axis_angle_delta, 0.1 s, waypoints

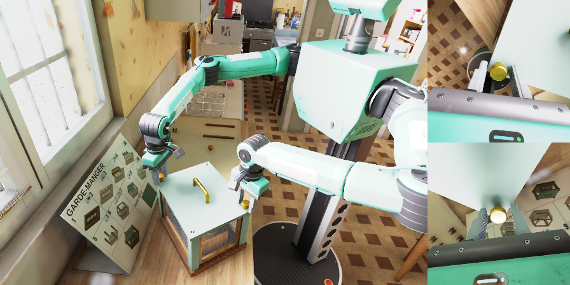R 745 -68 218, -1 0 -100, 74 68 -1, 39. L 535 155 216, 1 1 -100, 28 -96 -1, 39. Base. Camera 896 623 837, -37 -74 -56, -90 43 4

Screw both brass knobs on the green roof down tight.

right position: -0.1 0.0 0.1; rotation: 0.02 0.00 1.00 30.5
left position: 0.1 0.0 0.0; rotation: -0.02 -0.01 1.00 30.5
base: 0.0 0.0 0.0
